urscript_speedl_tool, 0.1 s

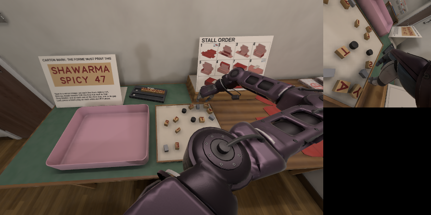R 231 437 436, -1 97 24, -100 0 -2, 23, tips 13 14 105, 12 64 106, 5 36 62, -9 34 55, -18 33 50. Base. Head -49 49. Camera 524, 0 75 66, 100 0 0

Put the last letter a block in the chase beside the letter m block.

speedl(in_tool([0.090, -0.117, 0.015, -0.19, -0.07, -0.63]), a=5)
rq_move(181)
set_thumb([0.000, 0.000, 0.000])
set_index([0.000, 0.000, 0.000])
set_middle([0.000, 0.000, 0.000])
set_ring([0.000, 0.000, 0.000])
set_little([0.000, 0.000, 0.000])
set_base([0.000, 0.000, 0.00])
set_head([0.00, 0.00])
